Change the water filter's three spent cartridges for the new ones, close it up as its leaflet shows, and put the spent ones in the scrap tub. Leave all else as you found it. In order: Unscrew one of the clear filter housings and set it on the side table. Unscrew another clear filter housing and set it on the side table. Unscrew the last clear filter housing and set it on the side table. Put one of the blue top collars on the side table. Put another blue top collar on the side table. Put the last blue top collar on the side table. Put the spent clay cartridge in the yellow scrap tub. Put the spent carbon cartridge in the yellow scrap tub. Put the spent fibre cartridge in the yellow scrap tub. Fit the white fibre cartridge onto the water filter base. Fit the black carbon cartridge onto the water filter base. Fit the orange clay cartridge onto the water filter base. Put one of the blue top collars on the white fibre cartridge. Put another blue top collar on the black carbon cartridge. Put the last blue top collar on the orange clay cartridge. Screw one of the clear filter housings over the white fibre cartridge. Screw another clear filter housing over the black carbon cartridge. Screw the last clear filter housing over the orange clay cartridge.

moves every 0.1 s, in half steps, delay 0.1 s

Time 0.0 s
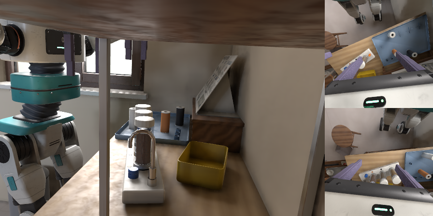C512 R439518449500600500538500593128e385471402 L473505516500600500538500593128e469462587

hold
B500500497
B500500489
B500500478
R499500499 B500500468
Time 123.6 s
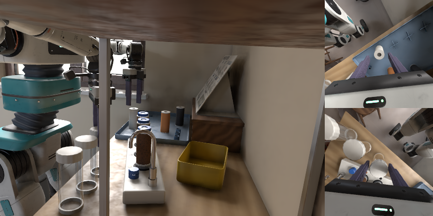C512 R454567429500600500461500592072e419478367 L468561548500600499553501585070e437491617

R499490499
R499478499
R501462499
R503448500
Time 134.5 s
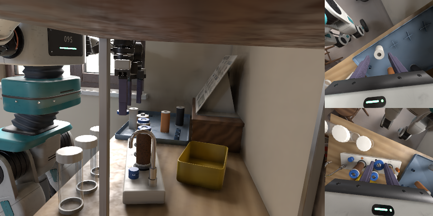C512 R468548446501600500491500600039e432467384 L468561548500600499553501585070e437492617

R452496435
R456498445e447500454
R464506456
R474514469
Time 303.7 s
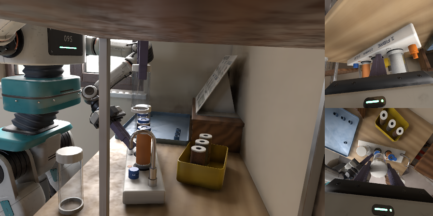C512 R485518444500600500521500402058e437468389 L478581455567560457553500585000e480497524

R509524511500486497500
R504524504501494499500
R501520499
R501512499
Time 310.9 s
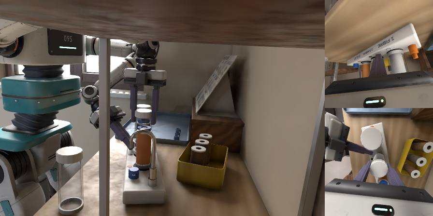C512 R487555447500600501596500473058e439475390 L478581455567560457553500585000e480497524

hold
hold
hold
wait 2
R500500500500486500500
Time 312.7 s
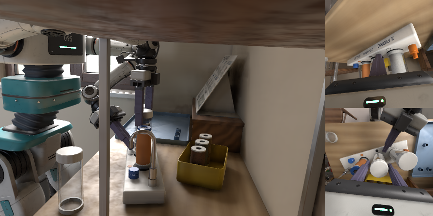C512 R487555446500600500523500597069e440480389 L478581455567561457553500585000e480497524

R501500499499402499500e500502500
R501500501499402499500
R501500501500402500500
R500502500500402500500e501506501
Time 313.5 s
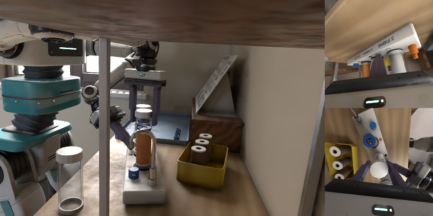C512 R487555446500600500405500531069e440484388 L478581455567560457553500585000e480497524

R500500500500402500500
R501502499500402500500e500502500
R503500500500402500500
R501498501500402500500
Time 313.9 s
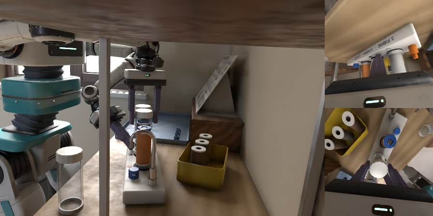C512 R487556446500600500409500458069e440484388 L478581455567560457553500585000e480497524

R499502501500402500500
R500502500500402500500e499502496
R501500499500402500500
R500500500500402500500
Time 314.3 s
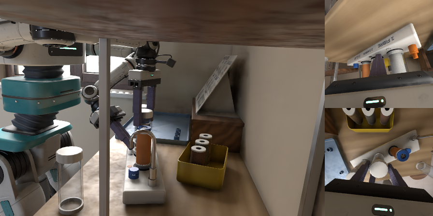C512 R487555447500600500462500408069e440486388 L478581455567561457553500585000e480496524

R500502500500404500500
R503500500501416499500e499500499
R501500499500432500500
R500500500500448500500
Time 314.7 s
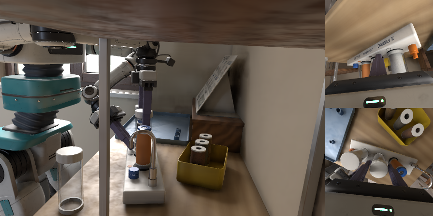C512 R487555447500600500530500405069e440487388 L478581455567560457553500585000e480497524

R501500501500462500500
R501502499500480500500
hold
R500500500
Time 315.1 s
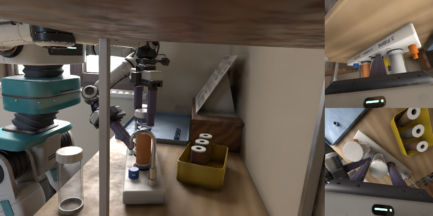C512 R487555447500600500557500418069e440487388 L478581455567560457553500585000e480497524

hold
R500500500500500500460
R500500500500500500460
R501500499500500500460
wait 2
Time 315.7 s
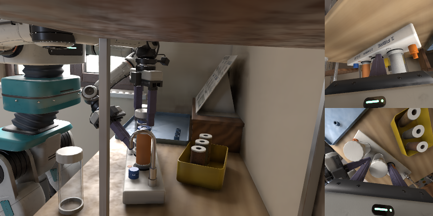C512 R487555447500600500557500418063e440487388 L478581455567560457553500585000e480497524

R501502499500502500460
R501502499500502500490
R501502499500500500490
R501502499500500500490
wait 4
R501502499500514500500
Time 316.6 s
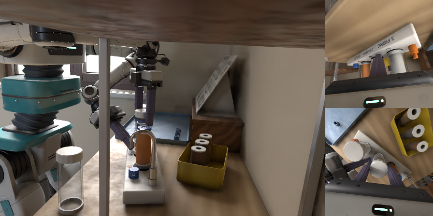C512 R487555447500600500556500417058e440487388 L478581455567560457553500585000e480497524

R501502499500530500500
R501502499500546500500
R501502499500560500500e499492499
R501502499500578500500
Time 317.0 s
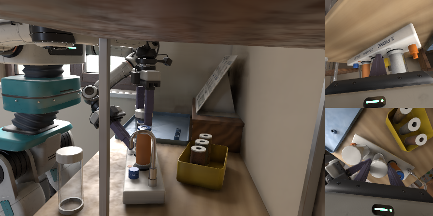C512 R487555447500600500538500408058e440487388 L478581455567560457553500585000e480497524

R501504499500592500500
R500504500500596500500e499496499
R500504500500598500500
R500502500500598500500
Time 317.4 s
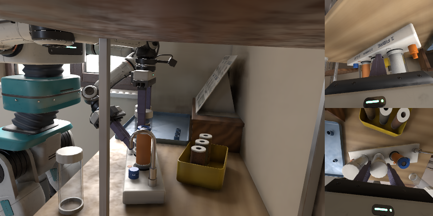C512 R487555447500600500483500401058e440486388 L478581455567560457553500585000e480496524

R500502500500598500500e499492501
R500502500500598500500
R500502500500598500500
R500502500500598500500
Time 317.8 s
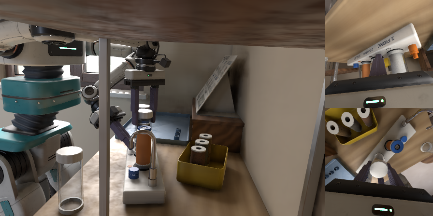C512 R487556446500600500416500446058e440485388 L478581455567560457553500585000e480497524

R501502501500598500500e500492500
R501502501500598500500
R503502500500598500500
R503502500500598500500e499494501
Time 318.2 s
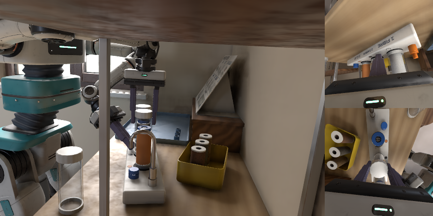C512 R487556446500600500402500518058e440484388 L478581455567561457553500585000e480496524

R503502500500598500500
R503502500500600500500
R503502500500598500500e500490503
R503502500500598500500
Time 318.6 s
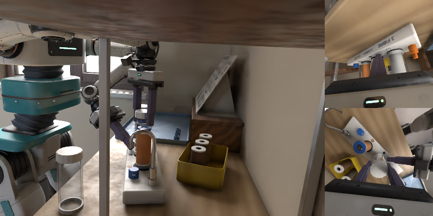C512 R487556446500600500440500580058e440483388 L478581455567560457553500585000e480497524

R503502500500598500500
R503502500500598500500
R503502500500598500500e500490503
R503502500500600500500
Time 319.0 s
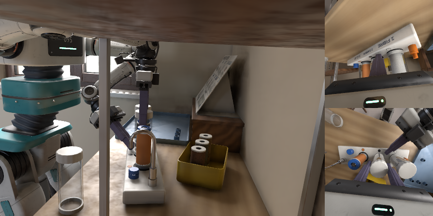C512 R487556447500600500509500600058e440481389 L478581455567560457553500585000e480497524

R503502500500600500500
R501502499500598500500e500490503
R503502497500598500500
R503502497500598500500
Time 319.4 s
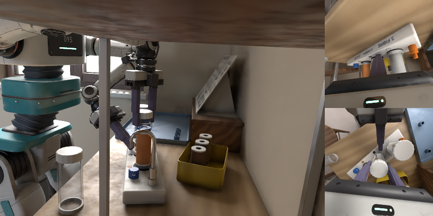C512 R487556447500600500575500567058e440479389 L478581455567560457553500585000e480497524

R503502497500596500500e500488503
R503502497500584500500
R503502497500570500500
R503502497500554500500
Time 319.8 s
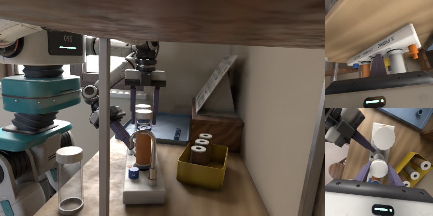C512 R487556447500600500600500503058e440477390 L478581455567560457553500585000e480497524

R500502497500538500500
R500502497500520500500
hold
hold
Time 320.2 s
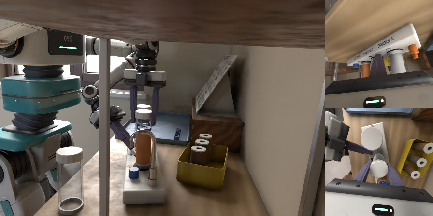C512 R487556447500600500596500473058e439477390 L478581455567560457553500585000e480497524

R500502497500500500515
R500502497500500500511
hold
R501502499500498500500
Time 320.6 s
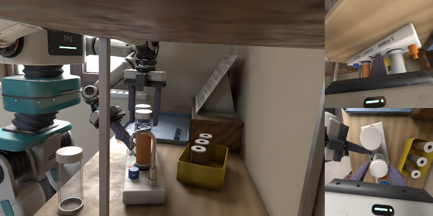C512 R487556447500600500596500473073e439477390 L478581455567560457553500585000e480497524

hold
hold
hold
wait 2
R499500501500488500500
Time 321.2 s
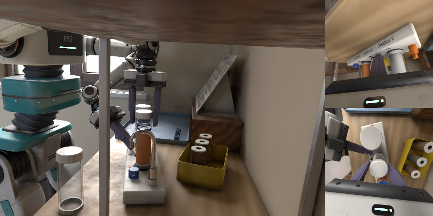C512 R487556446500600500596500473069e439477390 L478581455567560457553500585000e480497524

R499500501500474500500
R500502500500458500500e500500500
R501502499500444500500
R503500500500430500500
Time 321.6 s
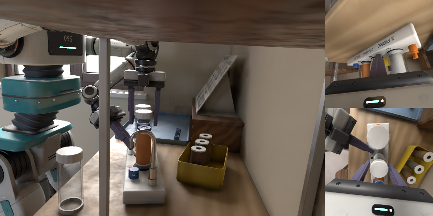C512 R487556447500600500600500497069e439477389 L478581455567560457553500585000e480497524

R501500499500418500500
R500500500500412500500e500506500
R500500500500412500500
R501498501500412500500
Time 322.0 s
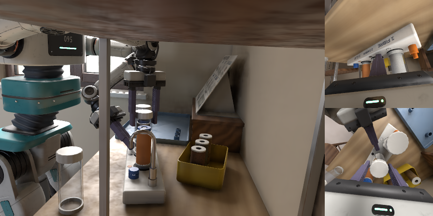C512 R487556447500600500583500556069e439479389 L478581455567560457553500585000e480497524

R501500499500412500500
R501502499499412501500e503504500
R501500499499410501500
R501500501500410500500
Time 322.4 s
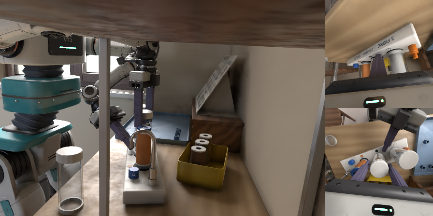C512 R487556446500600500530500595069e440481389 L478581455567561457553500585000e480497524

R499502501500414500500
R500500500500424500500e499500499
R500500500500438500500
R501500499500454500500
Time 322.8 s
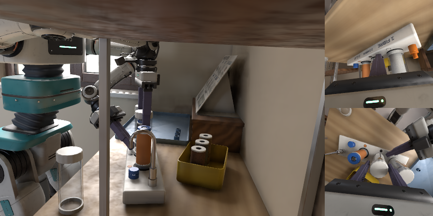C512 R487556446500600500470500595069e440482389 L478581455567560457553500585000e480496524

R501500499500466500500
R503500500500482500500
hold
hold
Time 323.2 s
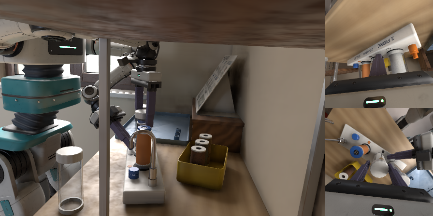C512 R487556446500600500450500587069e440482388 L478581455567560457553500585000e480496524

hold
R500500500500500500495
hold
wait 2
R500500500500500500495
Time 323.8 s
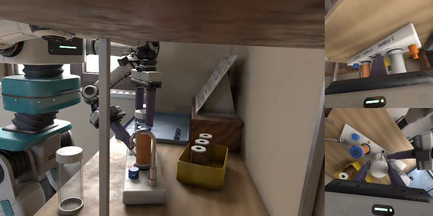C512 R487556446500600500450500587064e440482389 L478581455567560457553500585000e480496524

hold
R501500499500500500495
hold
R501500499500500500495
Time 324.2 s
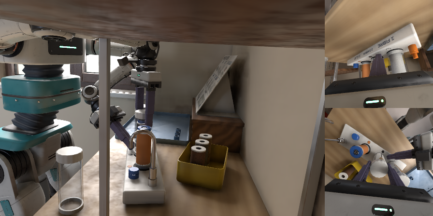C512 R487556446500600500450500587058e440482389 L478581455567560457553500585000e480496524

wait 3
R501502499500512500500
R501502499500526500500
R501502499500538500500
R501502499500550500500e499492501
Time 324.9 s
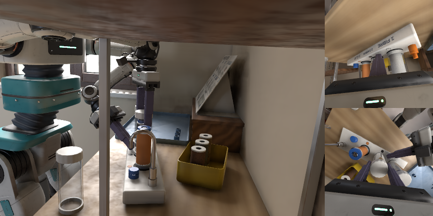C512 R487556446500600500462500592058e440482389 L478581455567560457553500585000e480496524

R501502499500566500500
R500502500500576500500
R500502500500580500500
R500502500500580500500e499492501
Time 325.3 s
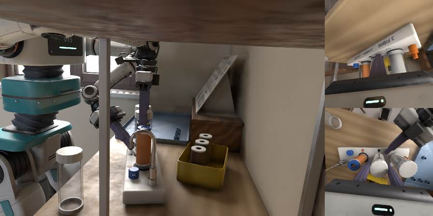C512 R487556446500600500512500599058e440481389 L478581455567560457553500585000e480497524

R501502499500580500500
R501502499500580500500
R501504499500572500500
R500504500500560500500e500490500
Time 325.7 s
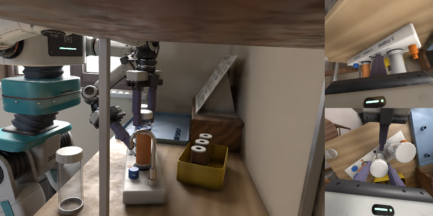C512 R487556447500600500566500575058e440480389 L478581455567560457553500585000e480497524

R500502500500550500500
R500502500500540500500
R500502500500528500500
R500502500500520500500
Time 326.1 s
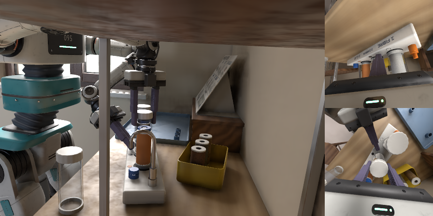C512 R487556447500600500588500548058e440479389 L478581455567560457553500585000e480496524

R500502500500518500500
R500502500500518500500
R500504500500520500500
R500504500500520500500
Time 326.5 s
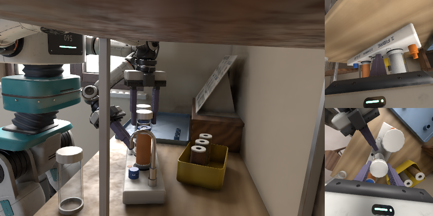C512 R487556447500600500594500535058e440478389 L478581455567560457553500585000e480496524

R500504500500520500500
R500504500500520500500
R501504499500516500500
hold
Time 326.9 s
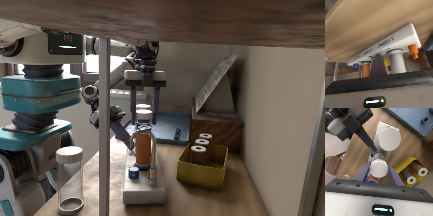C512 R487556447500600500597500524058e440478389 L478581455567560457553500585000e480496524

R501504499500504500505
hold
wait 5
R501504499500510500500
R500504500500518500500
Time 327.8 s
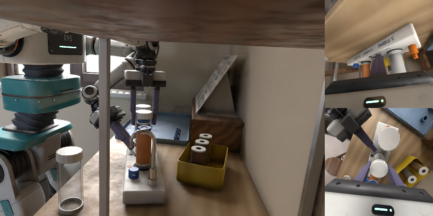C512 R487556447500600500598500522058e440478389 L478581455567560457553500585000e480496524

R500504500500522500500
R501504499500522500500e499494501
hold
hold
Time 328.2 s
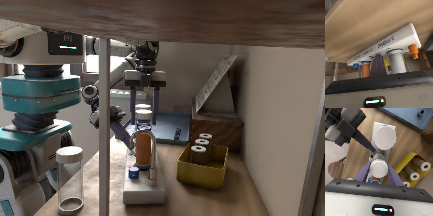C512 R487556447500600500599500511058e440478390 L478581455567560457553500585000e480497524

hold
R501500499500504500500
R501498499500502500500
R501496499
R501494499
hold
hold
hold
R501494499500502500514
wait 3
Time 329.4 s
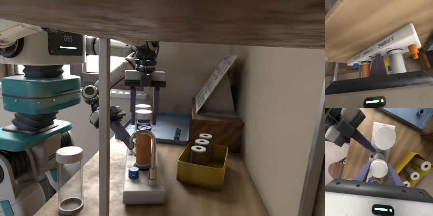C512 R487556447500600500599500511058e440477390 L478581455567560457553500585000e480497524

hold
hold
hold
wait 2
R501492501
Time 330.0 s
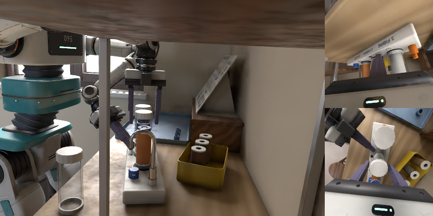C512 R487556447500600500599500510072e440477389 L478581455567560457553500585000e480497524

R501480501
R501462501
R500448500
R499444499500498500500
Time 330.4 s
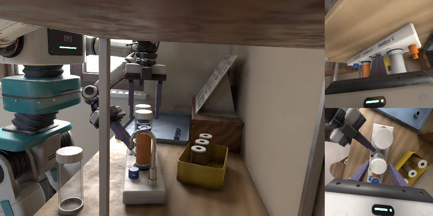C512 R487551447500600500599500510072e439475390 L478581455567560457553500585000e480497524

R496450496501494501500
R494466489501490501500
R491482483500488500500
R487492476500480500500e483492480
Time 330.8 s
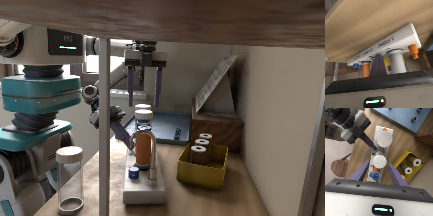C512 R486540445500600501599500515072e437471389 L478581455567560457553500585000e480497524

R480496469500472500500
R474500461499468501500
R473502456499466501500
R474504458500464500500
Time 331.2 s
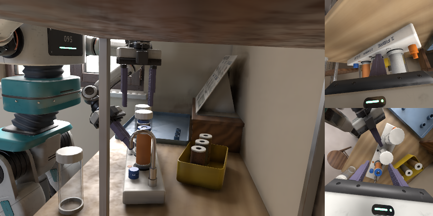C512 R481539438500600500593500536072e433471383 L478581455567560457553500585000e480497524

R476504459500464500500
R474502458500464500500
R472500458499464501500
R473500456499464501500
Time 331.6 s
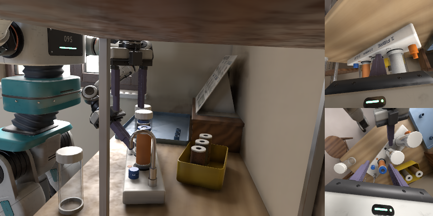C512 R476540429501600500580499561072e425473374 L478581455567560457553500585000e480497524

R476500456499464501500e465502470
R476498456501464501500
R477498458501464501500
R473500459499464501500
